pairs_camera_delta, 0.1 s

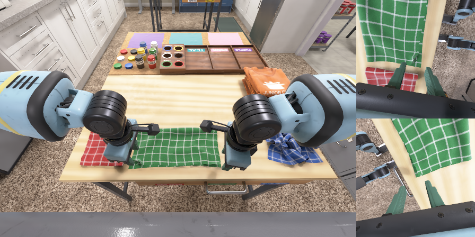R 147 125 442, 0 61 80, 18 -78 60, 42. L -144 115 456, 0 61 79, -11 79 -60, 42. Base. Head 0 53. Camera 1271, 0 -61 -80

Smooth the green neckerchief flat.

R: position x=+1 y=-2 z=+1 rotation rx=+0.0 ry=+2.4 rz=+3.2 | L: position x=-7 y=+1 z=+22 rotation rx=-0.5 ry=-1.8 rz=-2.4 grip=+7 | base forward=+0 left=+0 turn_left=+0.0
